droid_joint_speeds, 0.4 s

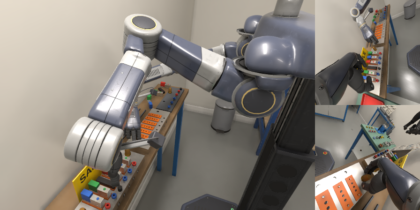R joints -2 69 -82 53 104 -70 -73, 451 125 42, 0 0 -100, -50 87 0, 29, tips 14 25 124, 24 69 125, 6 68 125, -10 40 66, -21 39 60. L joints 5 107 105 97 -88 -106 -152, 368 396 177, 0 0 -100, -58 82 0, 18, tips 17 -23 106, 17 -70 107, 6 -44 74, -10 -40 66, -21 -39 60. Torso joints 676. Base. Camera 156 661 581, 30 -80 -52, -93 -36 2

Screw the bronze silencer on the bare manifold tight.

[0.01, -0.01, 0.00, 0.01, -0.01, 0.00, 0.00, 0.86, 0.001, 0.019, 0.002, 0.000, -0.017, 0.000, -0.001, -0.020, 0.000, 0.000, 0.000, 0.000, 0.000, 0.000, 0.000, 0.00, 0.00, 0.00, 0.00, 0.00, 0.00, 0.00, 0.81, 0.000, 0.000, 0.000, 0.000, 0.000, 0.000, 0.000, 0.000, 0.000, 0.000, 0.000, 0.000, 0.000, 0.000, 0.000, 0.000, 0.000, 0.000, 0.000]
